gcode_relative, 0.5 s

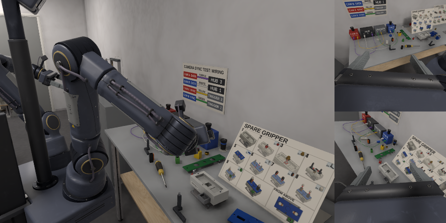R 276 -479 1201, 83 35 -44, 51 -80 32, 103. L 249 341 1284, 69 -58 -43, -66 -75 -6, 110. Base. Camera -253 -835 1497, 71 63 -30, 67 -75 0

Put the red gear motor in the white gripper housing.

T1 G91 G1 X78.2 Y-25.5 Z-59.6 A1.4 B9.8 C-14.3 S66.4
T2 G91 G1 X0.5 Y-0.2 Z-0.1
